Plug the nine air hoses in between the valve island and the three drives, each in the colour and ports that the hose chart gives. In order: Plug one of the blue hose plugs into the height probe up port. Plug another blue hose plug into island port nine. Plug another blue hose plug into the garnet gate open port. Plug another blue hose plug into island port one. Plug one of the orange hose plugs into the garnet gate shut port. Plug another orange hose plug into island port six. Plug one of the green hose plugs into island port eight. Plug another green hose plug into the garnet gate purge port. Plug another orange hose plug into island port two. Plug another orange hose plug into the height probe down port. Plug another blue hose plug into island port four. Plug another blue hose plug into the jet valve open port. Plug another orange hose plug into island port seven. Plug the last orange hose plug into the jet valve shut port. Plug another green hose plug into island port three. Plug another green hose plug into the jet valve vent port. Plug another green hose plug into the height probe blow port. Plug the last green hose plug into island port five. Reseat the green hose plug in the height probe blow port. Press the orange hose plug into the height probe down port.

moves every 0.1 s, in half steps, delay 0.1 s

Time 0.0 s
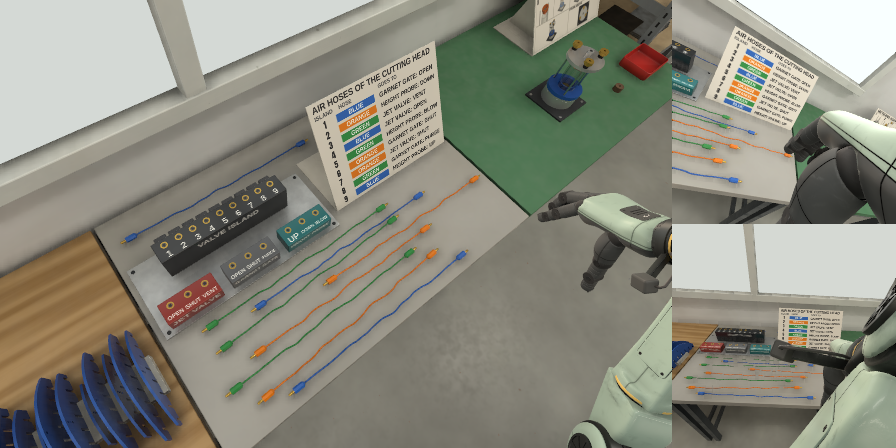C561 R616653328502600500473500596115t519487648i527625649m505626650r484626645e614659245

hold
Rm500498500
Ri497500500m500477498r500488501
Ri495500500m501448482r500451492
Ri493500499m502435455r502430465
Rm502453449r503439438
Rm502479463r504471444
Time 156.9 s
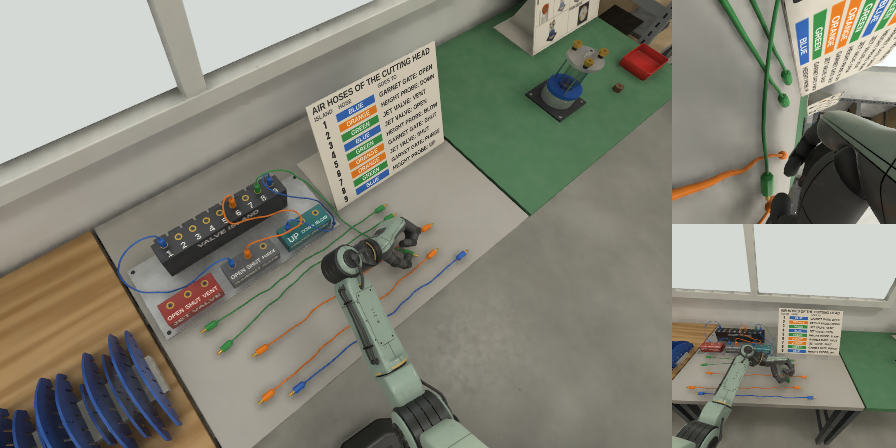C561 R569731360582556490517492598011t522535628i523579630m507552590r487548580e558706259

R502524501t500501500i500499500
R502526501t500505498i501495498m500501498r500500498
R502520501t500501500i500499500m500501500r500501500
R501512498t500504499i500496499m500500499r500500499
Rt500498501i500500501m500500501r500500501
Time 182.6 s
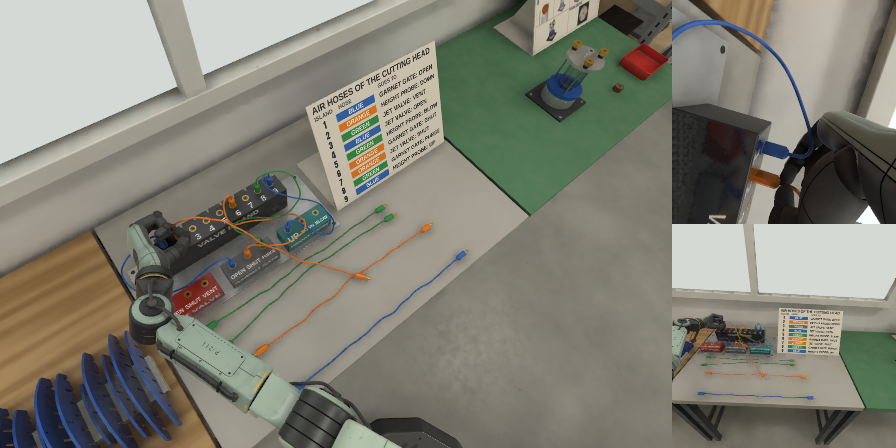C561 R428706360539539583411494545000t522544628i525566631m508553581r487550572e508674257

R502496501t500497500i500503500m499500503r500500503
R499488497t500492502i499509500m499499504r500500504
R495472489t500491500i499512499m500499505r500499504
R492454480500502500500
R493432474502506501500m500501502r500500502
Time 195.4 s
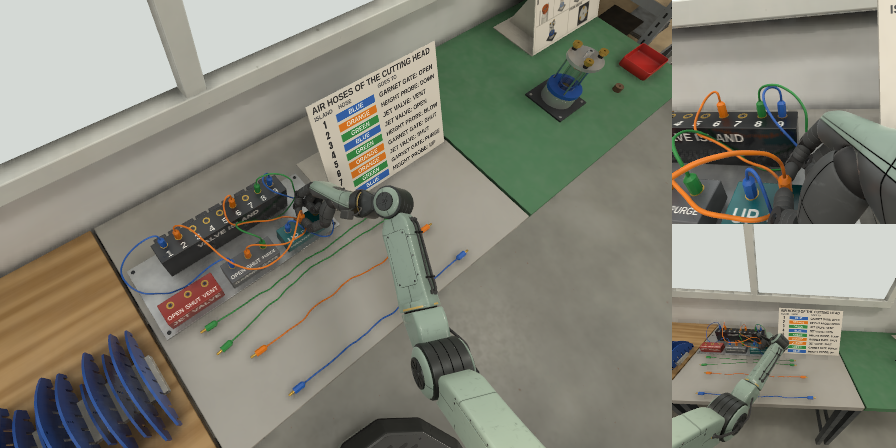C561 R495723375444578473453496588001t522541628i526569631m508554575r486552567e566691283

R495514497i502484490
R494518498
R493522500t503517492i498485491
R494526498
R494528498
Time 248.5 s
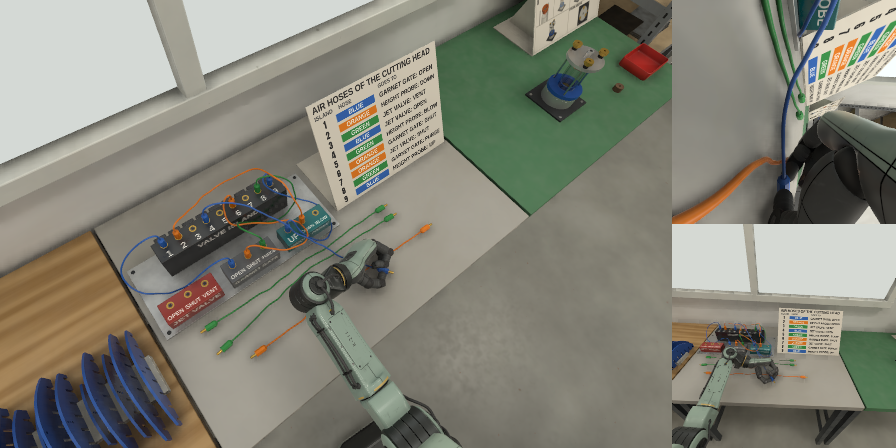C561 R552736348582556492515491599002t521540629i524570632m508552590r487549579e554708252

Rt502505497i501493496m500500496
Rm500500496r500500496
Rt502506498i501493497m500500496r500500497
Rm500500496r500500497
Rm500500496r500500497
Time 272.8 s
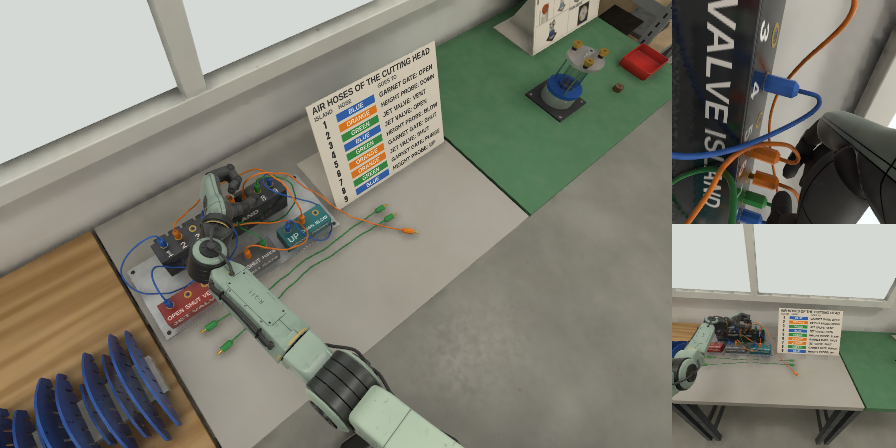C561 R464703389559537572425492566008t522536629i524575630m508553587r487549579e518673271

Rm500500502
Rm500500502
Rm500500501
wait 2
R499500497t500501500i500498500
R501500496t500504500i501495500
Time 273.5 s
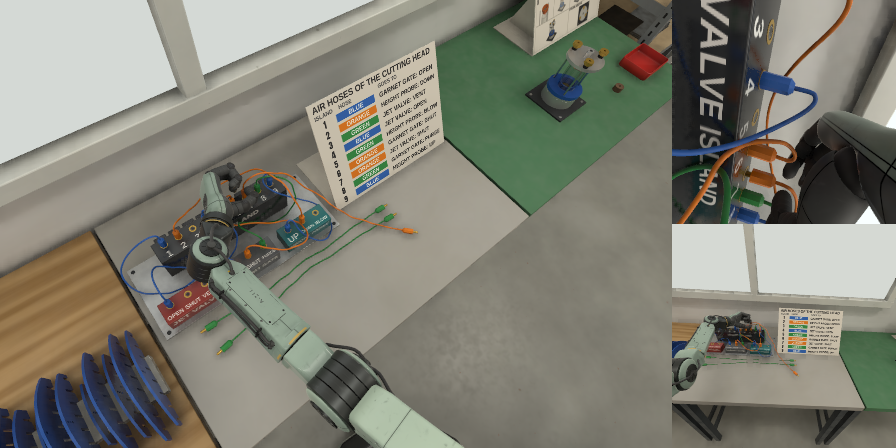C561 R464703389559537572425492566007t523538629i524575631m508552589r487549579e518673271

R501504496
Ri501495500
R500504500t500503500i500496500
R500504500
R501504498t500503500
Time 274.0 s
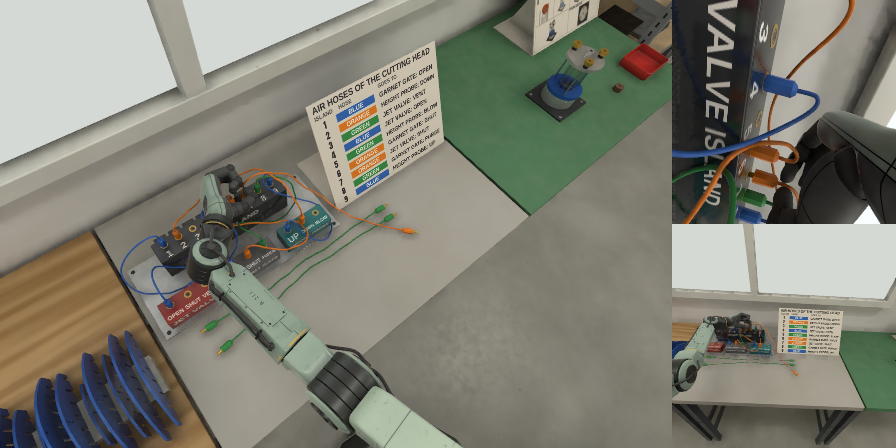C561 R464704388559537572425492566000t523543629i525568631m508552589r487549579e518674271

R501504498t500500499i500498499
R501508498t500504498i501495498m500500498r500500498
R501514498t500505497i501493497m500500496r500500496
R501518498t501505498
R502522501t501505498m500500496r500500497
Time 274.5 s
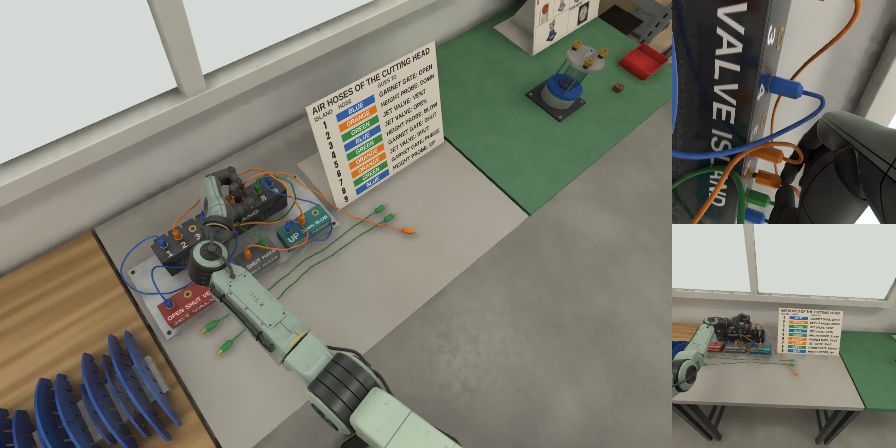C561 R464705387559537572425491566000t521544628i525566630m508552587r487549577e518674271

R502526501m500500496r500500497
R504528501m500500496r500500497
Rt502504498i501495498m500500496r500500497
R502518501t502503499i501496499m500500496r500501497
R500510500m500500496r500501497
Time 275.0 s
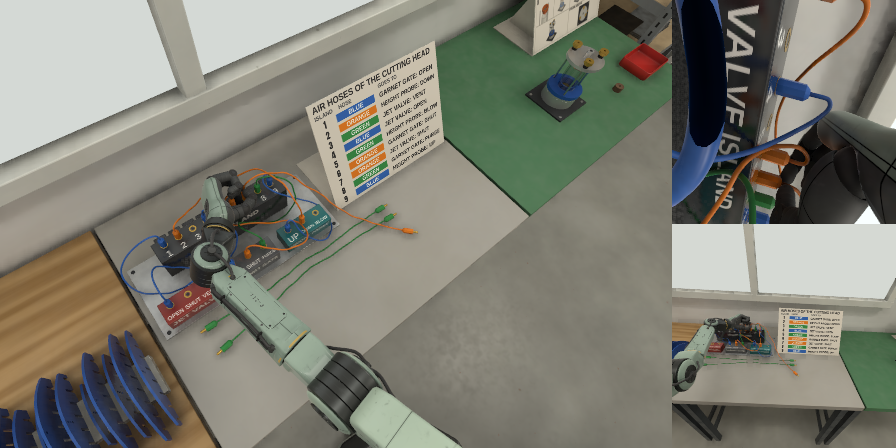C561 R464706388559537572425491566000t521545628i525566630m508552581r487549572e518674271

R501500498t502502499m500501497r500501497
R501500498t501502499i500497499r500501498
Rm500501501r500501500
Rt500501500i500498500m500500503r500500502
Ri500499500m500499505r500499504
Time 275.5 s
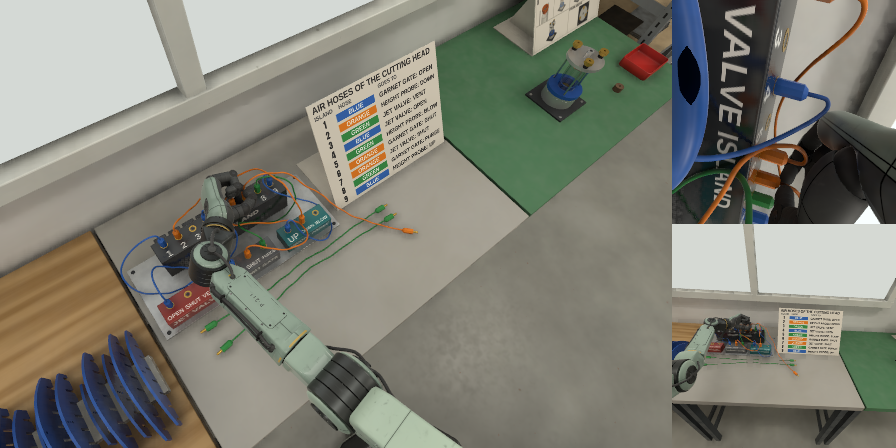C561 R464706387559537572425492566000t522544628i525565630m508553578r487551569e518674271

R500500500m500500502r500499504
R502498501t501499500i500502500m500500503r500499504
R500492500t500494501i499508500m500500503r500499505
R496478492t500491501i498512500r500499506
R488460485t500492500m500498505
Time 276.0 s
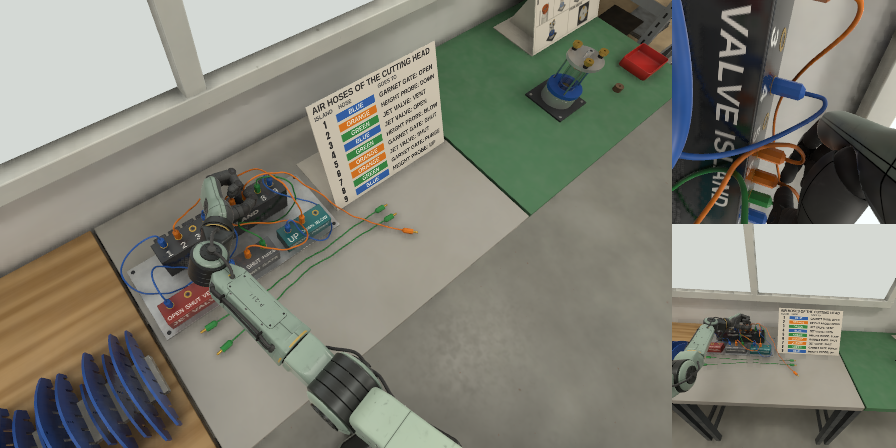C561 R464705387559537572425492566001t522541629i524570631m508553583r487549576e518675270

R485440483499502502500m500499505
R487428479499506502500i500502500m500500505
R510440471499508502500
R536460464499510502500
R554474459499512502500
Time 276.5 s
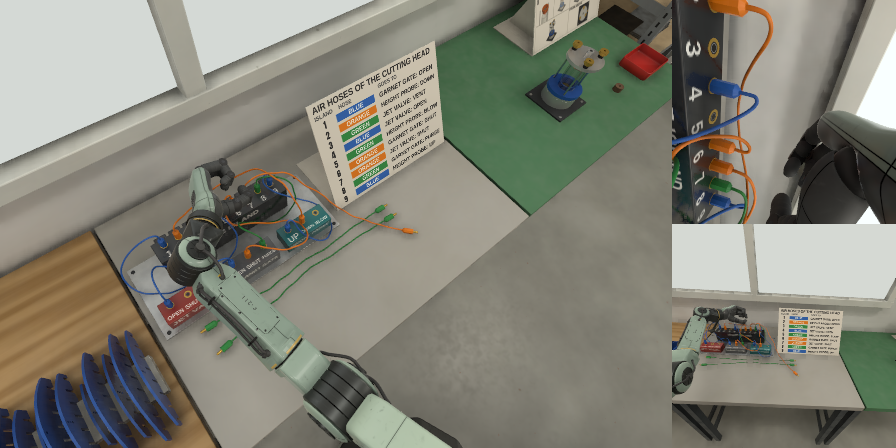C561 R463690380561539569428492569011t522535629i523578631m508552589r487548579e517676268

R566482448499514502500
R575492442499516502500
R579498440499518502500
R582502439499520502500
R582504442499520502500
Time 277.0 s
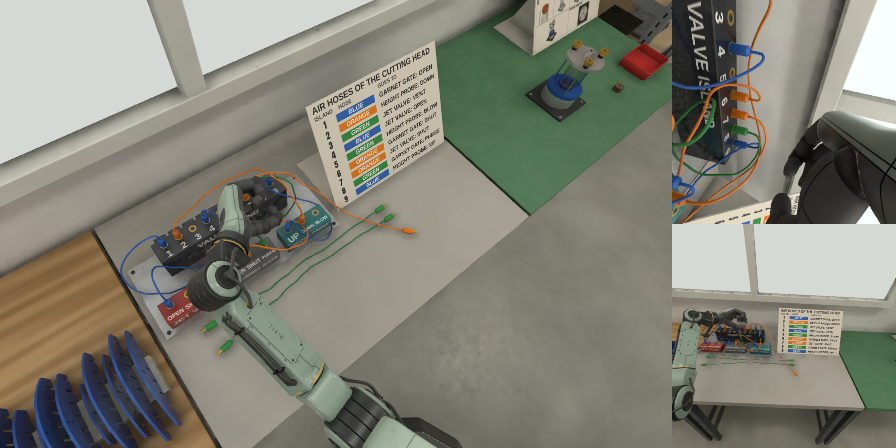C561 R483686365568542560437490577012t522534629i523578631m508552590r487548579e526690259

R583506445498520503500
R585510446498522503500
R587518453498522503500
R591524465498522503500
R596530480496522502500
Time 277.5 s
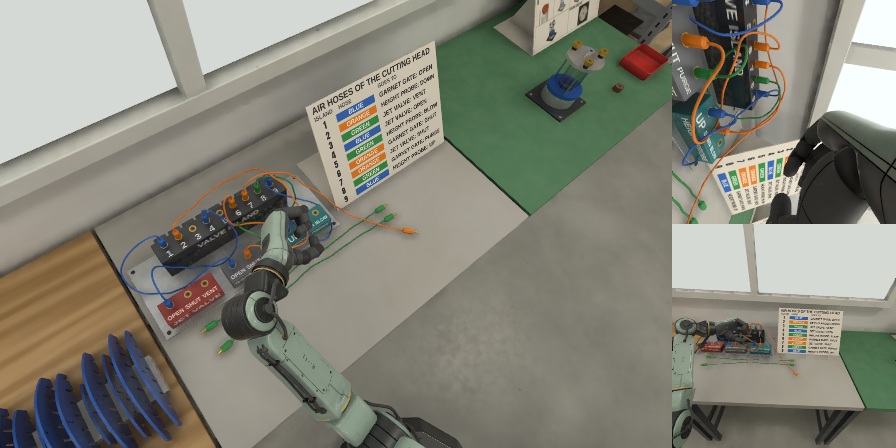C561 R509690349576547546454489588012t522534629i523578631m508552590r487548579e540704249

R595536499496524502500
R592542514498524503500
R587544528498522503500
R582546539498520503500
R578546545498520503500
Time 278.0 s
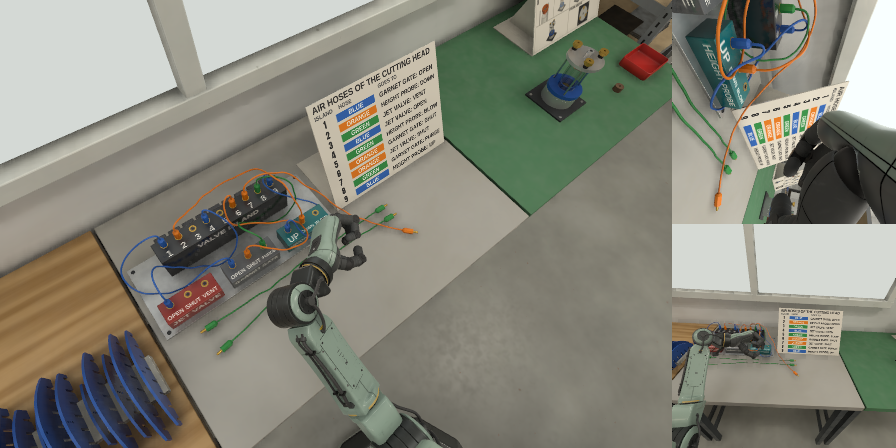C561 R532700352581550530471490595012t522534629i523578631m508552590r487548579e549707249

R576546549498518503500
R573544549499516504500
R573544549499516504500
R573544552499516504500
R572542554499514504500
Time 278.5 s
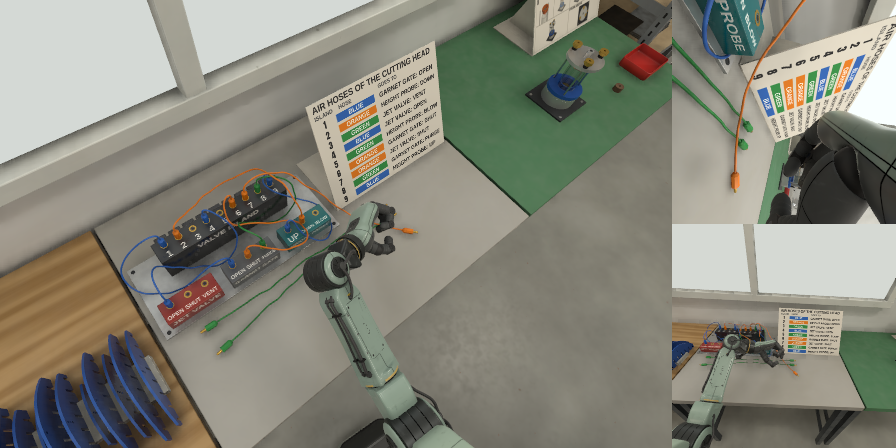C561 R553713365583554514489491599012t522534629i523578631m508552590r487548579e555706256

R568538553501510503500
R560538547499508502500
R544542535501506503500
R527546521501504503500
R510546509
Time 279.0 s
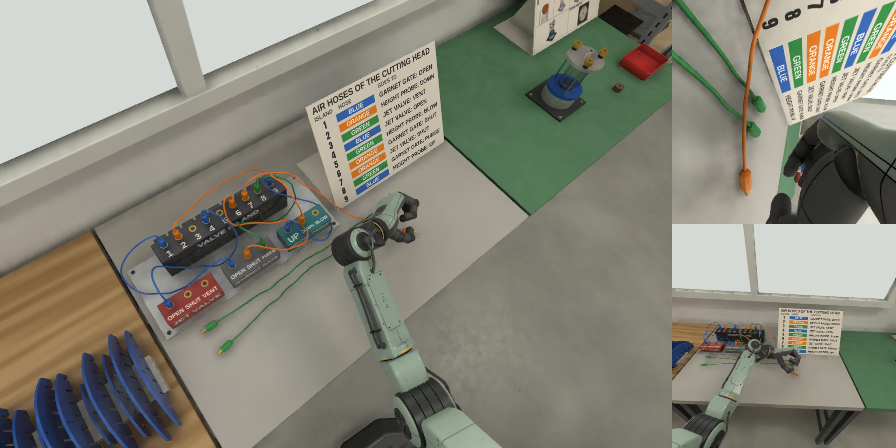C561 R569725376583556505499492600012t522534629i523578631m508552590r487548579e559703265

R501534503
R498518499
R500504500500500500500
hold
hold
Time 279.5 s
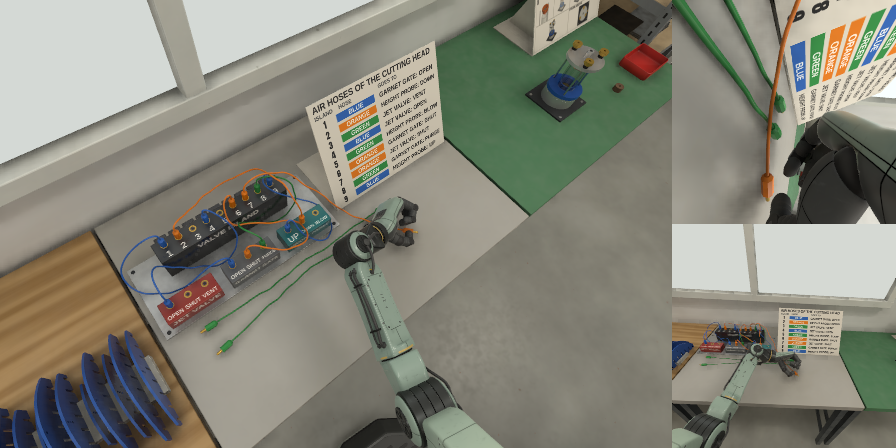C561 R570731377583556505499493600012t522534629i523578631m508552590r487548579e560703265

R503514499502502501500t500501500i500499500
R504526501t500503499i500497499m500500499r500500499
R504526501t500501500i500498500m500501500r500500501
R502520501t500502499i500497499m500500499r499500500
R500512500t501505498i501495498m500500497r500500497
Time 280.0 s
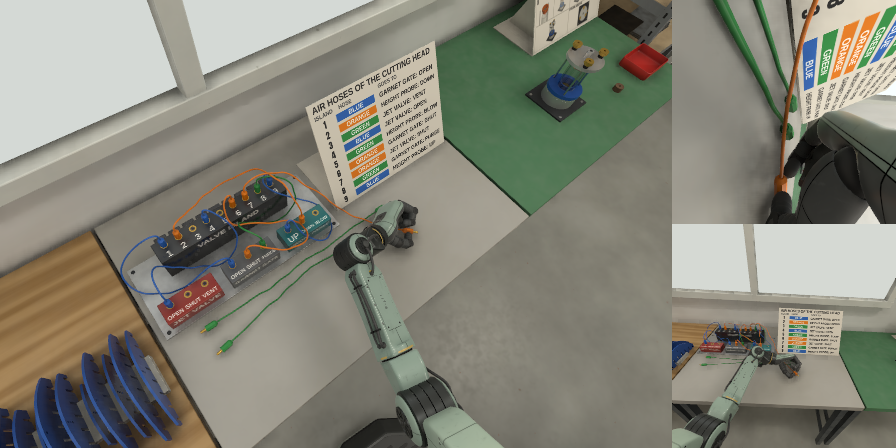C561 R571736377583556504500492600009t522536628i523576631m508552589r487548579e560703265

Rt501499501i500499500m500500501r500500501
Rt502499502i500502501r500500501
Rr500500502
Rt502499502i500499501
R503504499t501503501i500495500
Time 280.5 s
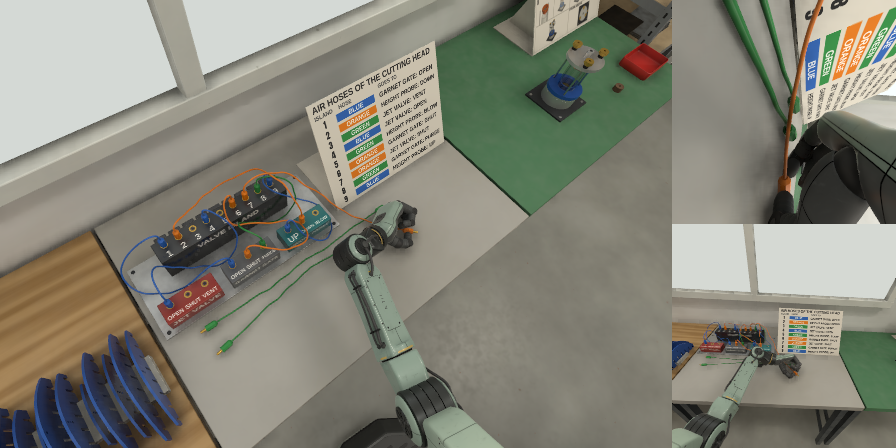C561 R570736377583556504500492600007t521538628i524576631m508552590r486548580e560703265

Rt501504501
R503506499i501495500
Ri501495500
Rt501498500i500499500
R503508499t502501498i501497498m500500498r500500499
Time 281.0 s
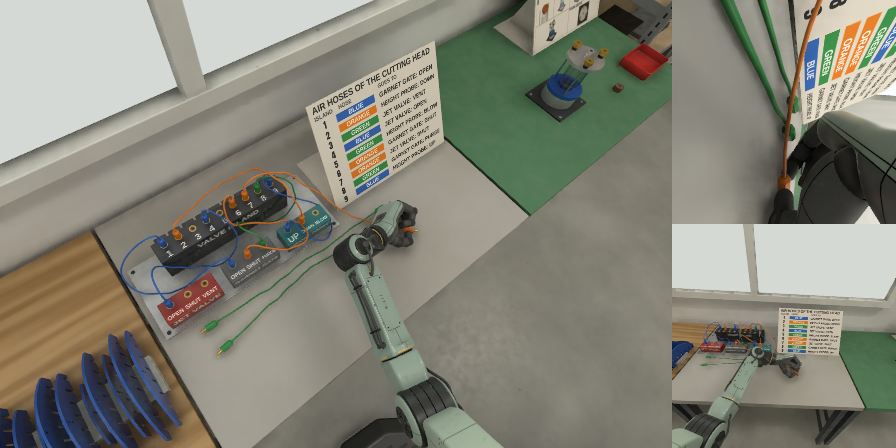C561 R571736377582556505500491600002t521541629i524571631m508552590r487548580e560703265

Rt502504497i501495496m500499496r500500496
Rt502506498i501493497
Rm500500496r500500496
Rm500500496r500500497
Rt502506498i501494498m500500496r500500497
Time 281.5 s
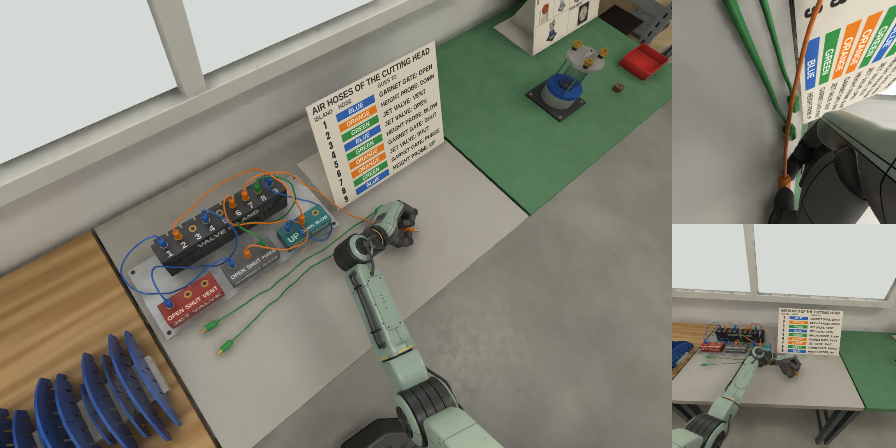C561 R571736378582556504500491600001t521541628i524570630m508552585r487548575e560703265

R501502498i501493498m500500496r500501497
R501494496m500500496r500501497
R501486498
R500476500i501495498m500500496r500501497
R500468500t501504499i501497499m500501497r500501497
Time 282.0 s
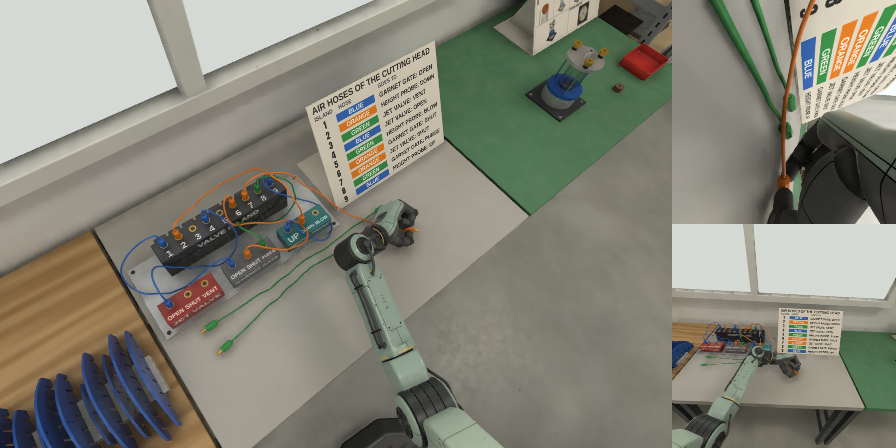C561 R571734377583556504500492600000t522541628i524569630m508552579r487549571e560703265

R500464500t500503499i500498499r500501498
R500478500m500501500r500501500
R500492500m500501501
Rm500500502r500500501
hold
R500496500
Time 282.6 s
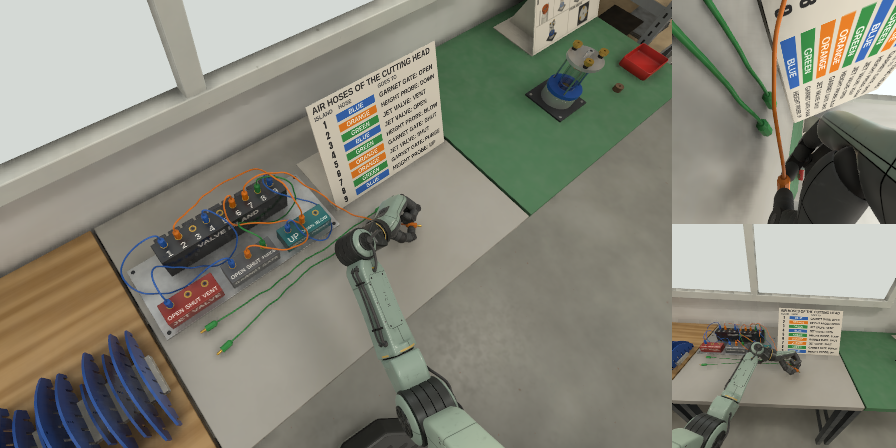C561 R571728377583556504500492600002t522541629i524570631m508553578r486551569e560703265

R495478497i501497498
R487458494498498503500t501504498i501496498m500501499
R463450487496496509500r500500499
R439452480493494514500t501505498
R421458474490490518500t501506498i501495498m500500499r500501499
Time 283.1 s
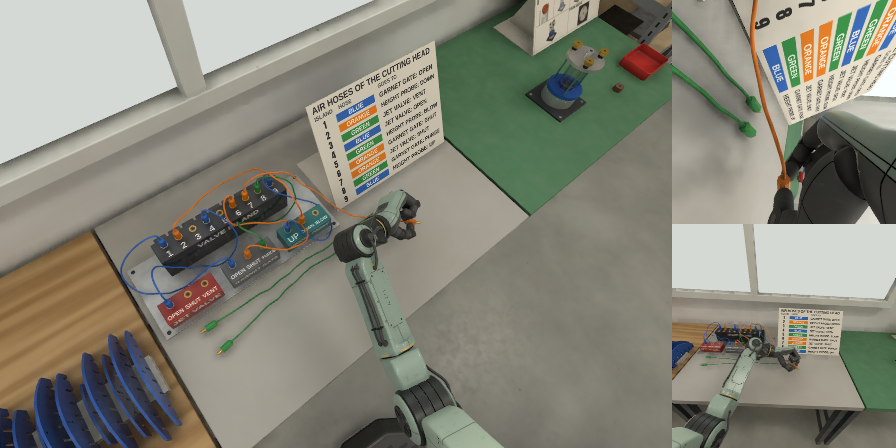C561 R567721376581559505499493600001t522541628i525570630m508554578r487551569e559702266

R415464469490490522500i501494498r500501499
R411472467489488524500t501507497i501493497m500500498
R410476466488488525500t501508496i501492496
R410476466485488529500t501509496i501492496
R411474467484486530500
